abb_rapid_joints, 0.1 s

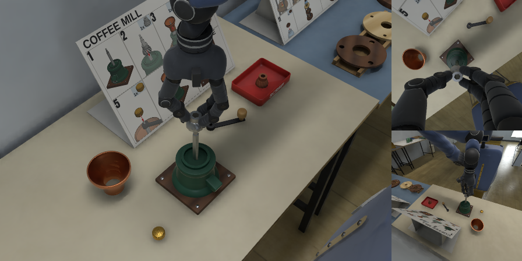R joints 136 21 -101 126 -68 38 -30, 505 30 241, 0 0 -100, -67 -74 0, 13, tips 0 -20 176, 15 15 177, -15 16 178. Torso joints 494. Camera 103 434 873, 45 -45 -77, -71 -70 0
MoveAbsJ [136.3,20.8,-101.0,125.8,-68.0,38.1,-29.9], vmax, fine, tool0;
g_MoveTo 12.9;
Set_thumb [0.0,-20.3,176.0];
Set_index [15.2,14.7,177.4];
Set_middle [-15.2,15.5,177.7];
Set_torso [493.9];

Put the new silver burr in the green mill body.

MoveAbsJ [136.4,20.6,-101.6,126.1,-67.2,37.7,-29.5], vmax, fine, tool0;
g_MoveTo 0.0;
Set_thumb [0.0,-12.6,173.2];
Set_index [15.2,9.7,175.7];
Set_middle [-15.2,8.5,174.9];
